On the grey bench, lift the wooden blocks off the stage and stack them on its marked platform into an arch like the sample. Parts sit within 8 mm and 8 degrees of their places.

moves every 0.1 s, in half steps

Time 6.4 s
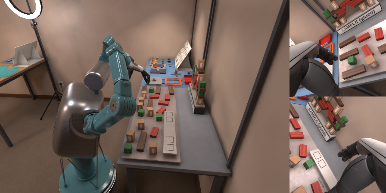C531 R487602459500600500596500528096t515488623i521606624m504606625e474596394 L460613559500600500404500471096t515512623i521394624m504394625e411611602

hold
R498496500 L498496500
R496486499e494488499 L496486499e496488497
R494474499500500498500e490476499 L496474497500500498500e492476497
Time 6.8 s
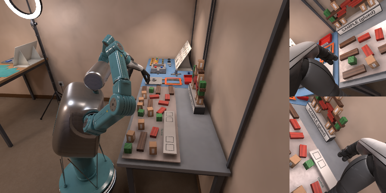C531 R487600459500600500596500528096t515488623i521606624m504606625e474595394 L460611559500600500404500471096t515512623i521394624m504394625e410610602

R494462499e490466499 L494462497e491466495
R496454499e490460502 L496452499e495460493
R498446500e489456506 L498444500e498454490
R500446500e489458506 L500448500e496456489
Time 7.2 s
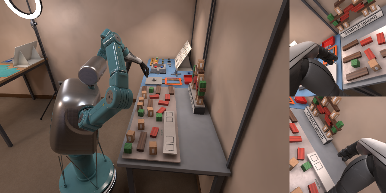C531 R486589458500600500596500528096t515488623i521606624m504606625e471587394 L459600559501600500404501471096t515512623i521394624m504394625e409601600

R500456498e491464503 L500458500e495462493
R500462498e492466501 L500462500e495464493
R500462500e492466501 L500462500e495464495
R500458500e492462501 L500458500e495464493
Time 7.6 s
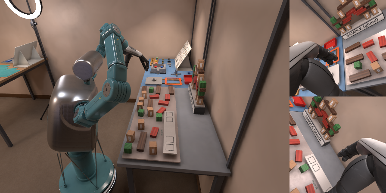C531 R486580458500600500596500528096t515488623i521606624m504606625e469579395 L459592559501600500404501471096t515512623i521394624m504394625e408593599

R500458500e492462501 L500458500e493462493
R500460500e492462501 L500460500e493462495
R502458500e491460503 L502458500e495460493
R502456502e491460503 L502456500e495460493
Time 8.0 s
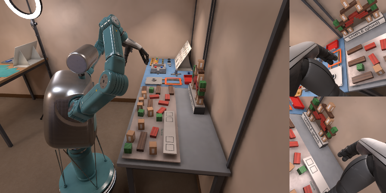C531 R486572458500600500596500528096t515488623i521606624m504606625e467571395 L459584559501600500404501471096t515512623i521394624m504394625e407585597

R502456500e491460503 L500456500e495460493
R502456500e491460503 L500456500e495460493
R502456500e491460503 L502456500e495460491
R502458500e493462503 L504458501e495462493
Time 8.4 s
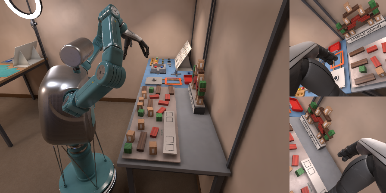C531 R486562458500600500596500528096t515488623i521606624m504606625e465562396 L459573559501600500404501471096t515512623i521394624m504394625e406576595

R502460502e493462503 L504462501e495462493
R504466503e494464499 L504466501e495466495
R504476501e496472497 L502476502e494472499
R504488501500500502500e498486498 L504488503500500502500e496484499
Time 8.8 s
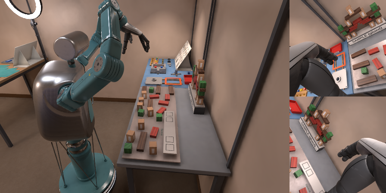C531 R487555458500600500596500528096t515488623i521606624m504606625e464555396 L460567559501600500404500471096t515512623i521394624m504394625e405569595

R504498501
hold
hold
hold
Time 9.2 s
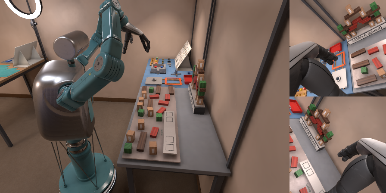C531 R487556459499600500596501528096t515488623i521606624m504606625e464555396 L460567559500600500404500471096t515512623i521394624m504394625e405568594

hold
B500500497
B501499487
B503497474
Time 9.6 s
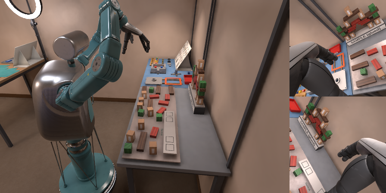C531 R487555456500600500597501525096t515488623i521606624m504606625e463554395 L463567557500600500403500474096t515512623i521394624m504394625e407568594

B505495460
L503500496 B506493449
B507492440
B507492433
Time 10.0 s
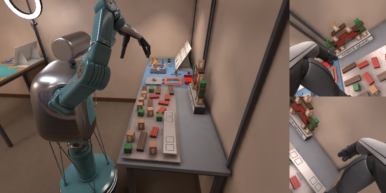C531 R487556437499600500599501512096t515488623i521606624m504606625e455554380 L477567541500600500401500487096t515512623i521394624m504394625e428568585

B508492428
B508491427
B508491428
B507492433
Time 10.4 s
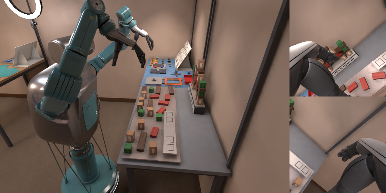C531 R481556406499600500599501487096t515488623i521606624m504606625e437554360 L497567509499600500401499512096t515512623i521394624m504394625e456568566

B507493439
B506494448
B504495460
B503497473
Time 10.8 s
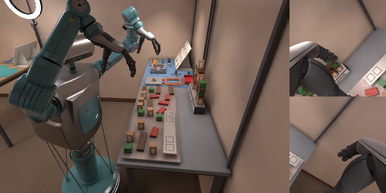C531 R473556388499600500596501473096t515488623i521606624m504606625e422554349 L504567488499600500404499526096t515512623i521394624m504394625e474568549

B502499486
hold
hold
hold
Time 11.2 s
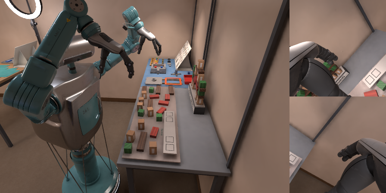C531 R473555387499600500596501471096t515488623i521606624m504606625e419554347 L504567487500600500404500528096t515512623i521394624m504394625e477568546

hold
hold
hold
hold
R498510490500498500500e486504488 L500512490t500497501i500503501m500503500e497498504
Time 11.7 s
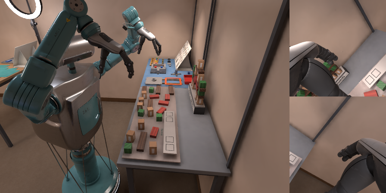C531 R472555387499600500596501471096t515488623i521606624m504606625e419554347 L504567486500600500404500528096t515512623i521394624m504394625e477568546

R494522475e470508473 L502528476500498500500t500492501i500508501m500509500e495496505
R489542450500494500500e447520451 L501550456500494500500t500488501i500511501m500512500e500498498
R484560431500492500500e431534437 L502572436500494500500t500488500i500512500m500512500e515508484
R480576416500490500500e430556431 L502588421500494500500t500489500i500511500m500512500
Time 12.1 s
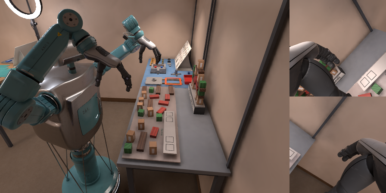C531 R470566376500600500597500476096t515488623i521606624m504606625e409558338 L505579476500600500403500524076t515499624i521408625m504407625e477568545

R479580410500490500500e433572433 L502594417500492500500t500488500i500511500m500512500
R481582408500488500500e438582440 L502598417500492500500t500495500i500502500m500501500
R480582408500488500500e433582449 L502598417498492500500t500486500i500508500m500503500
R479582410500490500500e427576461 L503598415498492500500t500497500i500503500m500504500
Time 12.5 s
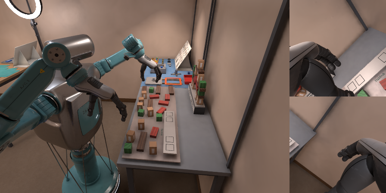C531 R466581359500600500599500483096t515488623i521606624m504606625e395575326 L505597460500600500402500519061t515490625i521415626m504413625e484573534

R479578412500490500500e431572471 L503598415500492500500t500493500i500505500m500505500
R483568423500492500500 L503598415500492500500t501483497i500512498m500509498
R486558435500494500500 L502596417498492500500t500502500i500501500m500501500
R490540456500494500500 L502596417498492500500i500497500
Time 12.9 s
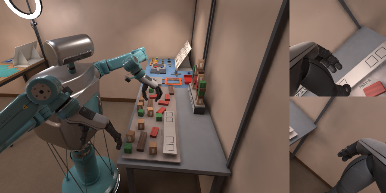C531 R462597341500600500600500490096t515488623i521606624m504606625e382588321 L506620440499600500401499512043t516480624i521423625m504420625e490580518

R494524473 L502598417498492500500
R498510488 L503598415500492498500
L502598417500492498500e499544413
L502596417498492500500
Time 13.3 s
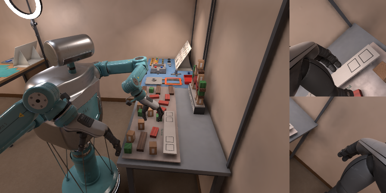C531 R462599339500600500600500491096t515488623i521606624m504606625e380590321 L507641423500600501400500506054t515487625i521419625m504419625e492590499

L502592419498492500500
L503582428498492498500
L503568442498494498500
L502546460
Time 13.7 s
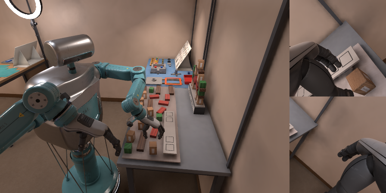C531 R462599339500600500600500491096t515488623i521606624m504606625e380590321 L507658408500600500400500501054t515487625i521419625m504419625e488600483

L502528476500498500500
L502512488
L501504496
hold
hold
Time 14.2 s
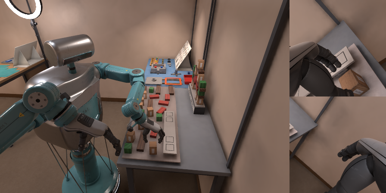C531 R462599339500600500600500491096t515488623i521606624m504606625e380590321 L507660406500600500400500501054t515487625i521419625m504419625e486603479

L500508502498502500500e503514507
L500516502498504500500e503526509
R500500500 L500530502e501538508
L502538500500502500500e497544504
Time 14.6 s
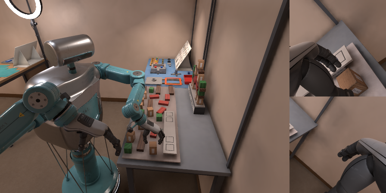C531 R462599339500600500600500491096t515488623i521606624m504606625e380590321 L507663406500600499400500503054t515487625i521419625m504419625e487607480

L500536500e495540503
L500522500e496528501
L500510500
hold
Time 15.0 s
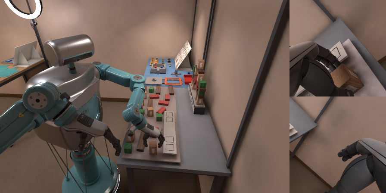C531 R462599339500600500600500491096t515488623i521606624m504606625e380590321 L507669406500600500400500503054t515487625i521419625m504419625e486614481

hold
hold
Lt500494500i500506500m500506500
Lt500488500i500511500m500511500
Lt500488500i500512500m500512500
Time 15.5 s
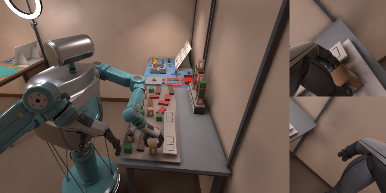C531 R462599339500600500600500491096t515488623i521606624m504606625e380590321 L507669406500600500400500503039t515480625i521426625m504426625e486614480

Lt500497500i500502500m500501500
Lt500493498i500503499m500501499
Lt501486496i500507498m500502498
L500494500t501485496i500509498m500505498
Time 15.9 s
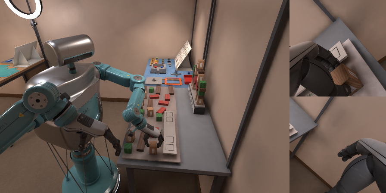C531 R462599339500600500600500491096t515488623i521606624m504606625e380590321 L507669406500600500400500503036t515478624i521427625m504427625e486614480

L500480500t501485497i500511498m500506499
L508458501500502498500t501486497
L522438501500504498500
L549432499500506500500i499510498
